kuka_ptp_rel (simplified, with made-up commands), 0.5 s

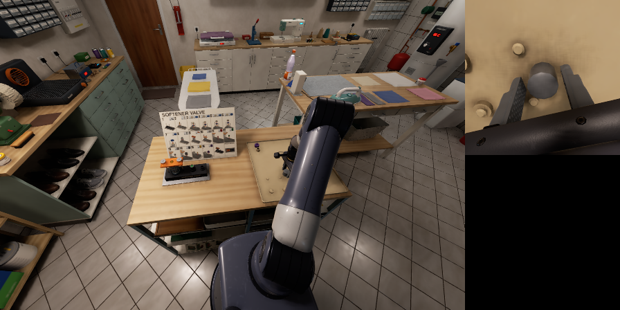R joints 30 55 83 0 42 -124, 478 -237 27, -1 0 -100, 100 8 -1, 46. Torso joints 591. Base. Head -8 49. Camera 19 141 754, 65 -10 -75, -15 -99 0

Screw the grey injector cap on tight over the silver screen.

PTP_REL {A1 0.03, A2 -0.12, A3 0.15, A4 0.14, A5 -0.24, A6 -0.16}
GRIP(24.9)
